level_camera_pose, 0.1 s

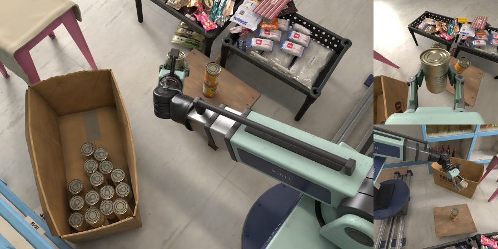R -7 1057 662, 9 55 83, 99 0 -11, 51. Base. Camera 1484, 2 92 40, 100 -3 0
R498764415509555583599500489051 B500500500

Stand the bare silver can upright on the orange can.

R510765421516543589598500483042
